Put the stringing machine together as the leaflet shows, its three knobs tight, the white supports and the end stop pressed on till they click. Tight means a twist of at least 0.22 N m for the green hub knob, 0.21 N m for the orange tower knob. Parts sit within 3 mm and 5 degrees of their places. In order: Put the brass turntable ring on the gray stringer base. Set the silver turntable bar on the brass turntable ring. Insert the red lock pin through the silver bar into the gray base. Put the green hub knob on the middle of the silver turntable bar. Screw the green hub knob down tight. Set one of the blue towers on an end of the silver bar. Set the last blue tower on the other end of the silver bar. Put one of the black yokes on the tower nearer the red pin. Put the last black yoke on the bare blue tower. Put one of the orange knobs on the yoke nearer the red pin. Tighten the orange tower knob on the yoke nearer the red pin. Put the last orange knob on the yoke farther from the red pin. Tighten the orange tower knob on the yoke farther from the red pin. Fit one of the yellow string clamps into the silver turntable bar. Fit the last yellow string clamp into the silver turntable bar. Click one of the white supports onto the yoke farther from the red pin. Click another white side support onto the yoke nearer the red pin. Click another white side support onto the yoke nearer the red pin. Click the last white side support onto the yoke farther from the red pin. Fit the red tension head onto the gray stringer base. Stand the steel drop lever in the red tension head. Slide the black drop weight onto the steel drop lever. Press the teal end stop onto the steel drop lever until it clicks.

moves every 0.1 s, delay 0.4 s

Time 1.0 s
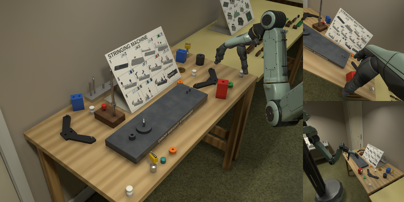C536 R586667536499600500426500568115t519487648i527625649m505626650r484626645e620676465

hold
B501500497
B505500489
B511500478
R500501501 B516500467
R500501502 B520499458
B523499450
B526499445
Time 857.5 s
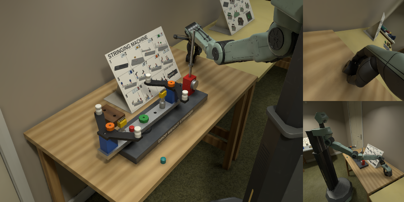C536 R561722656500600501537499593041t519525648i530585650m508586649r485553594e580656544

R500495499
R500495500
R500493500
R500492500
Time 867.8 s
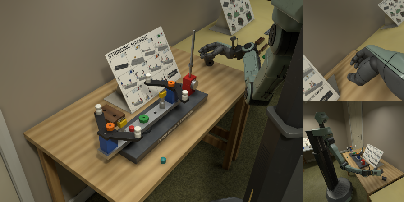C536 R572701628409542499500504600036t520529648i531585650m508585650r487547588e614689513

R506498499508487492500t500489500i500510500m500510500
R506500500509487492500t500490500i500509500m500509500
R505501501509487492500m500506500
R505501500508486492500
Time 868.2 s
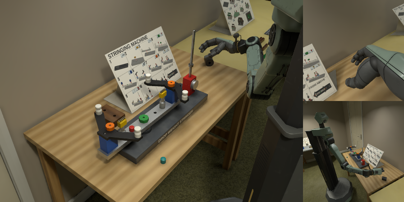C536 R575698626417554487480492598070t519512649i531601650m508601650r487548580e617683521

R505501500508486492500
R505502500508487491500
R505502499508487491500
R504501499509487492500
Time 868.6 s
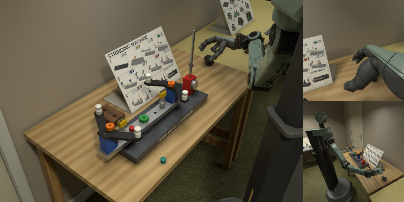C536 R578699626427565479459483590089t519502649i531610650m508610650r487548580e619677528

R504500499509487492500
R504501499508487492500
R504501499508487492500
R505501498508487492500
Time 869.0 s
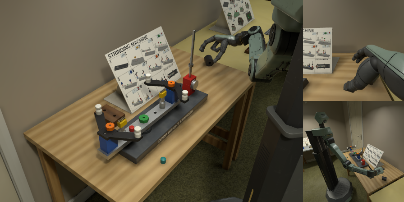C536 R580700625439576476442479579089t519502649i531610650m508610650r487548580e620672533

R505501498508487492500
R505502498508487491500
R504502498509486491500
R504502498509486492500
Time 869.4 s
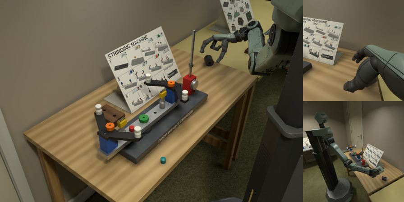C536 R583701625456586476423478560089t519502649i531610650m508610650r487548580e620665540

R504502498508487492500
R504502498508487492500
R504502498508487492500
R504502498508487492500
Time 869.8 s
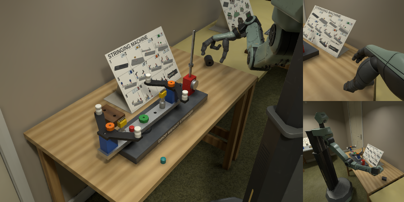C536 R585702624470593480412481543089t519502649i531610650m508610650r487548580e619662542

R504502498508487492500
R503503498508488492500
R503502498507490494500
R503501498505492495500
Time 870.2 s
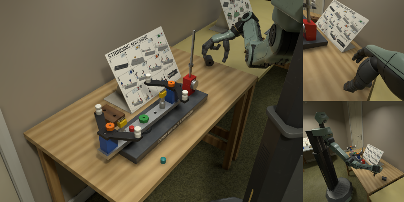C536 R588704623486598489403489519089t519502649i531610650m508610650r487548580e616660544

R503501499503495496500
R502501500501497498500
R500500500501498499500
hold
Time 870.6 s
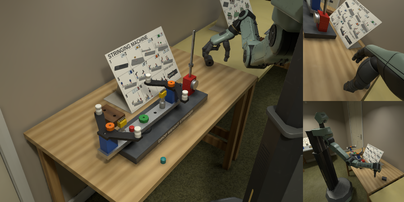C536 R590705623496600497400496504089t519502649i531610650m508610650r487548580e615661544

hold
hold
hold
hold
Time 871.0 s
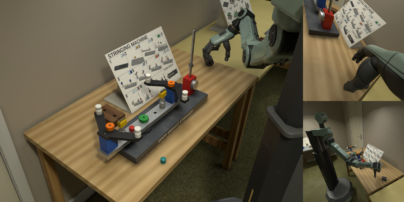C536 R591705623499600500400499500089t519502649i531610650m508610650r487548580e614661544

R500501500
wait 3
B504500500
B514500500
B528500500
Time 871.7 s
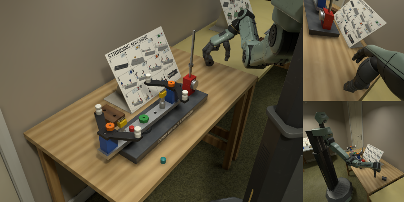C536 R591705623499600500400499500089t519502649i531610650m508610650r487548580e614661544

R500503503499500500500 B539500500
B545500499
B544500499
B538500500
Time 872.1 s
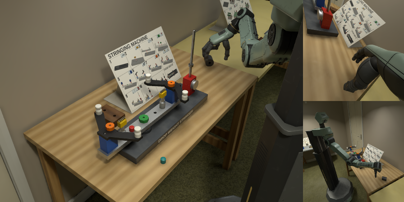C536 R590704626499600500400499500089t519502649i531610650m508610650r487548580e613661546

B526500500
hold
hold
hold
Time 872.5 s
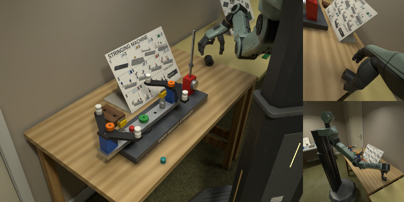C536 R586706646499600499400499500089t519502649i531610650m508610650r487548580e610661565

hold
hold
hold
hold
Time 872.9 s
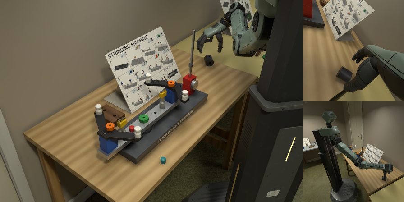C536 R586705649499600500400499500089t519502649i531610650m508610650r487548580e609661571

hold
Rt500496500i500504500m500504500
Rt500493500i500507500m500507500
Rt500491500i500510500m500510500
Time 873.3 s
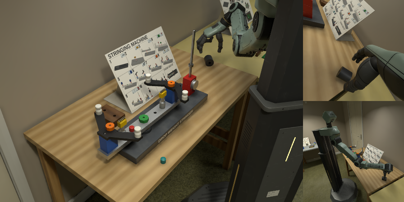C536 R586705650499600499400499500089t519502649i531610650m508610650r487548580e609661571

Rt500490499m500510500
Ri500504500m500508500
Ri500504499
hold
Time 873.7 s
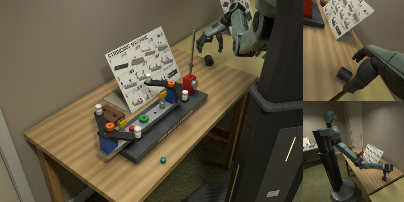C536 R586705650499600499400499500101t519496649i531616650m508616650r487548580e609661571

hold
hold
R500502500t500507501i500497500m500497500
R500504500t500510501i500494500m500493500
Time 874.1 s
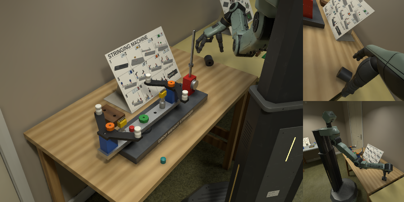C536 R586705650499600499400499500115t519488648i531624650m508625650r487548580e609661571

R500506500t500512501i500492500m500490500
R500507500t500511500i500493499m500490500
R500510501t500510500i500493499m500490500
R499513501500499500500t500510500i500492500m500490500
R499514500t500504500i500490500m500489500
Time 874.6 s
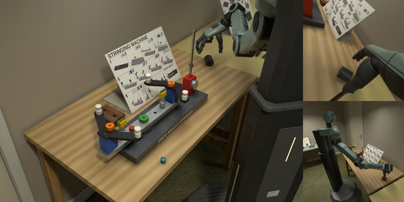C536 R586706650499600499400499500103t519496649i531617651m508620650r487548580e609661571

R500514500t500503500i500496500m500495500
R501515499t500502500i500497500m500495500
R501515500t500502500i500497500
R500515500t500502500i500499500
